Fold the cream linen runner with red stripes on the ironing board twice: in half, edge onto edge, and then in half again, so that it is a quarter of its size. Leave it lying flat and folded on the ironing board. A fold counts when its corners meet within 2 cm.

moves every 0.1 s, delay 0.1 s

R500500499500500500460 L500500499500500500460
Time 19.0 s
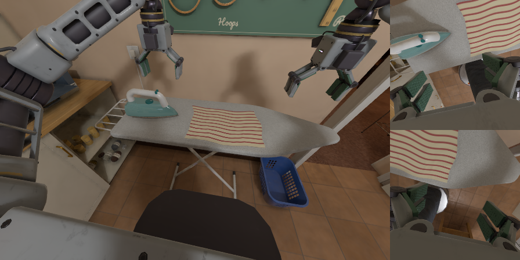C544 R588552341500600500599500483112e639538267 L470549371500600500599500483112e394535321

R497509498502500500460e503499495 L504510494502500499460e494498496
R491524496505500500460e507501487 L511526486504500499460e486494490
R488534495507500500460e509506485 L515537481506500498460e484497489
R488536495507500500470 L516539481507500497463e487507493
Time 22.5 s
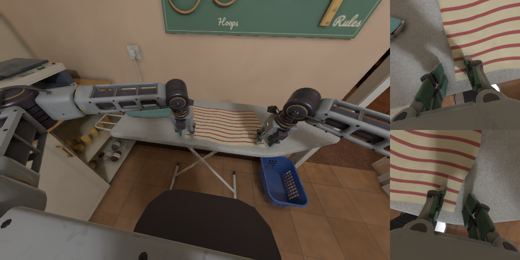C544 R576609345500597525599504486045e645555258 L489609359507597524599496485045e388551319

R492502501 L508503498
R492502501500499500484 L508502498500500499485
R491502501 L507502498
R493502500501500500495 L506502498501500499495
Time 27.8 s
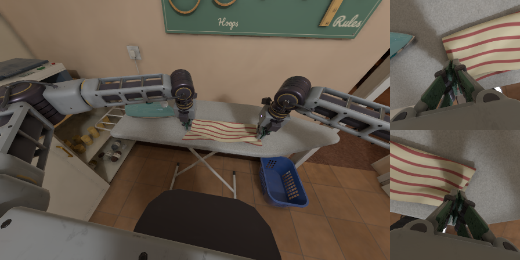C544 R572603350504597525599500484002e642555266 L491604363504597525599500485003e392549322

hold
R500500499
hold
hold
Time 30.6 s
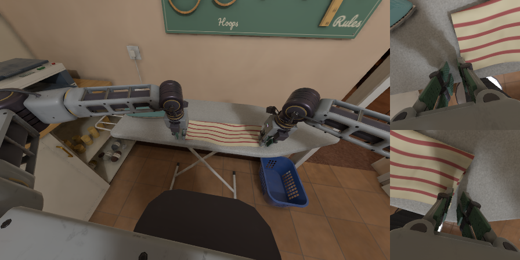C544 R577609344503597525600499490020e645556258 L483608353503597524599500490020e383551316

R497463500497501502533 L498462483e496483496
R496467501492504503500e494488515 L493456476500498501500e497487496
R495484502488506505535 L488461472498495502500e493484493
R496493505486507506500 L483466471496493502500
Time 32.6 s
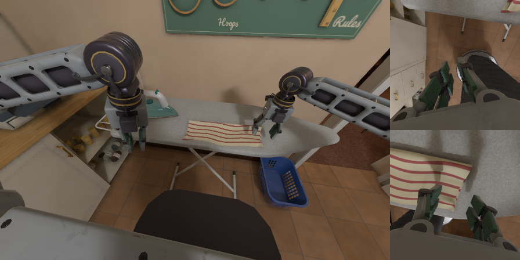C544 R575604353494600501597506477067e639555271 L455575313482598501594517530020e368539299

R499516500
hold
hold
hold
R500501499
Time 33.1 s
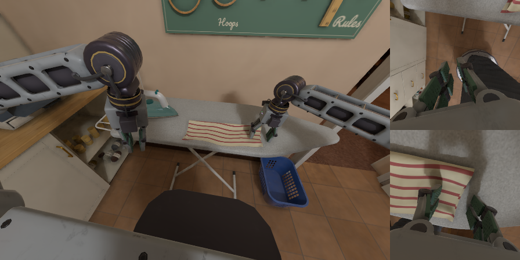C544 R575610354494600501597506477067e638557272 L455575313482598501594517530020e368539299

R500503499
R498504499
R496505500
R493504501500500500480
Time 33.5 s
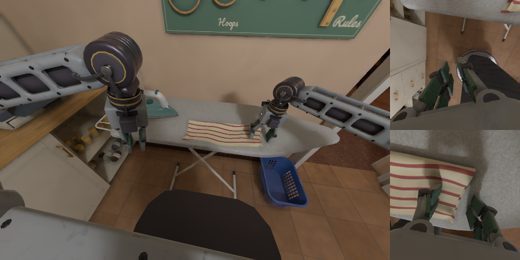C544 R575611354494600501597506477067e638558272 L455575313482598501594517530020e368539299

R491503502
R488503502500500500463
R486504502
R487504502500499502490
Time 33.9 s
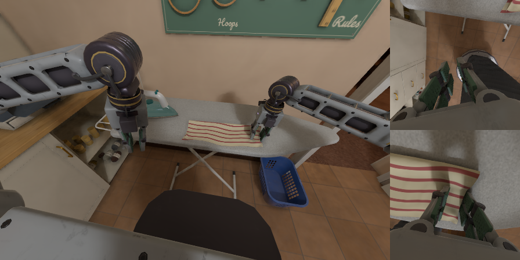C544 R571611355496600501597504476027e636558275 L455575314482598501594517530020e368539299

R490503501500500502490
R491503500501500501490
R494503500501500501491
R496503499500500501493
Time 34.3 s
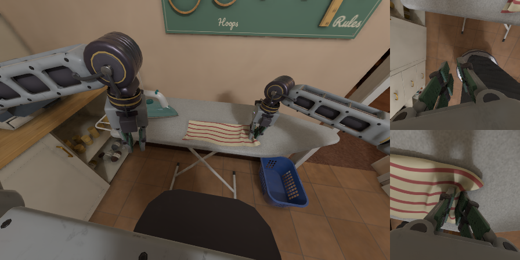C544 R568611355495600502597506476011e635558277 L455575314482598501594517530020e368539299

hold
hold
hold
R495491500500500498500
R489481500499500497500
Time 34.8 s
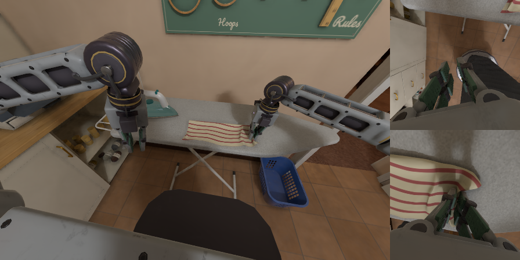C544 R568611356494600502597506476007e635558277 L455575314482598501594517530020e368539299

R486474501499500496500
R488475500499500496500
R493484500
hold
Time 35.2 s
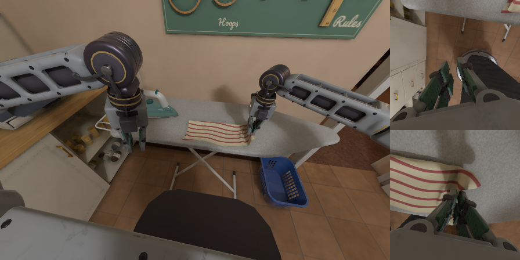C544 R563602356499600500597501476006e631554282 L455575313482598501594517530020e368539299

R500500499
hold
R498497499
R489484500500500498500
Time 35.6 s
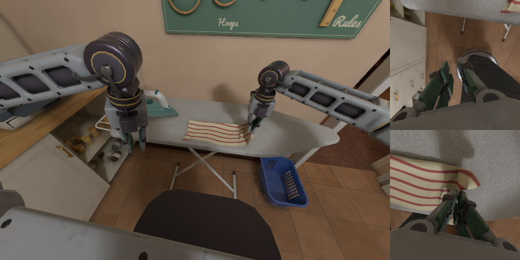C544 R562600356500600500597500476006e630554283 L455575313482598501594517530020e368539299

R479469502499501495500
R470463503499501494500
R464467503498501494500e468471526
R461474503498501494500e464466525
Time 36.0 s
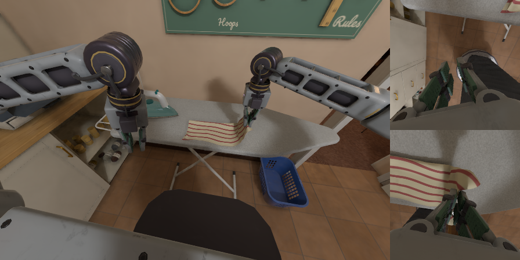C544 R554589357505600499597495475006e623549289 L455575313482598501594517530020e368539299

R458479504499500494500e460464523
R455487504499500494500e456466521
R455493504499501494500e453471519
R455501505499501494500e451485519
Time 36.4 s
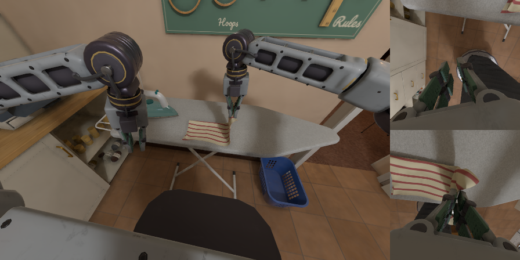C544 R539581359513599496596486475006e606533299 L455575313482598501594517530020e368539299

R455507506499500494500e449489517
R456515506498500494500e447491514
R459521504499501494500
R462529503499501494500
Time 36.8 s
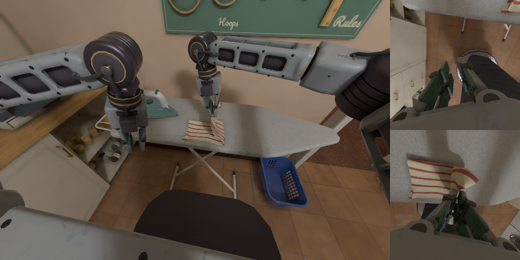C544 R519582362523597493594476474006e584527306 L455575313482598501594517530020e368539299

R466533503499500495500
R473534503499500495500
R481533502500500495500
R487532501500500496500
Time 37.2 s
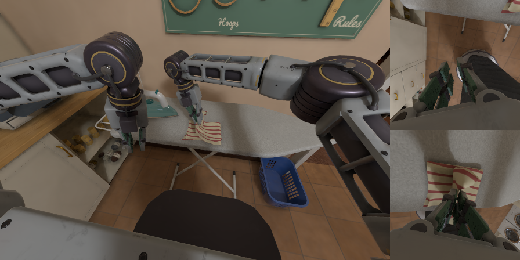C544 R502596364533594490590466474006e564533311 L455575313482598501594517530020e369539299

R490529500500500497500
R495517500
R499506499500500500500
hold
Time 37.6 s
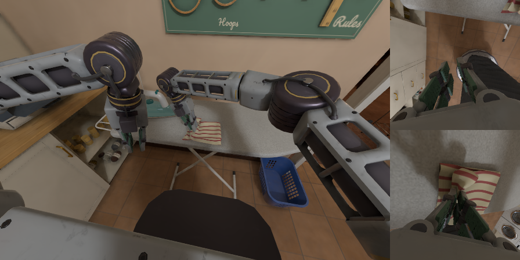C544 R497607364537592489588461474006e556540311 L455575313482598501594517530020e369539299

hold
hold
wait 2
R502500499
hold
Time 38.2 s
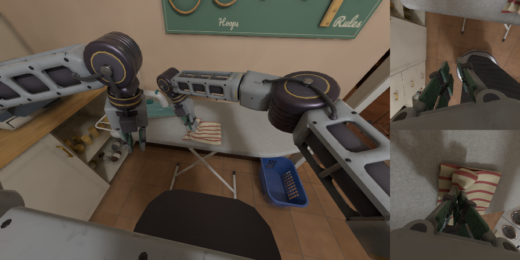C544 R497607364537592489588461474006e556540311 L455575313482598501594517530020e368539299

hold
hold
R498501499
R497501499500500500512
R498500499
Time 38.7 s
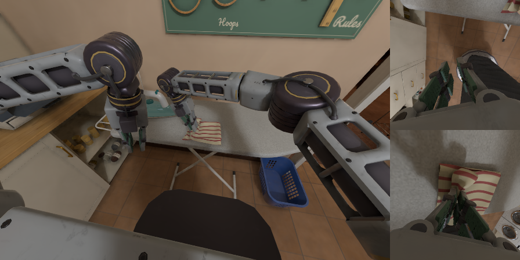C544 R497607364537592489589461474006e556540311 L455575313482598501594517530020e368539299

R500500499
hold
R500500498500500501512
R499501499500501507500
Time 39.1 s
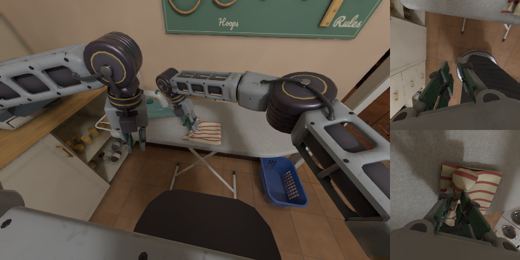C544 R496607364537592489588461474018e555540311 L455575313482598501594517530020e368539299

R497501499500502513500
R495502496503501517500
R491504493506500517500
R486504490508500517500
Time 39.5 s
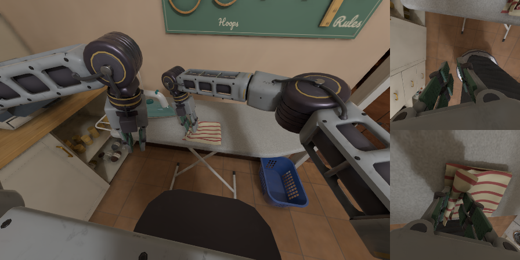C544 R494608364522597490593476472030e564541312 L455575313482598501594517530020e368539299

R480504488508500516500
R475502488505500511500
R473499491
R480486494
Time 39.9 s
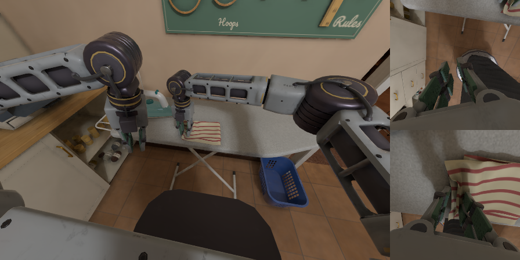C544 R486609360501600500596499471030e573542312 L455575313482598501594517530020e368539299

R492474493500500500528e495485498
R506469483502500500500
R515471471504500500540
R518472465504500500540
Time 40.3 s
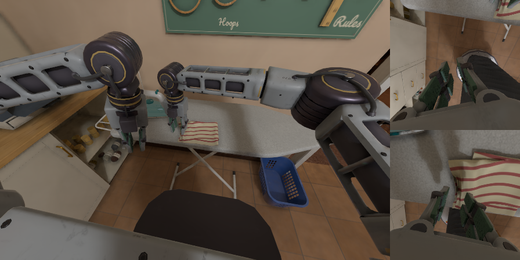C544 R481602357500600501596500471037e572537311 L455575313482598501594517530020e369539299

R518472464504500499540
R517472464504500499529
R515475466503500499500
R510485478
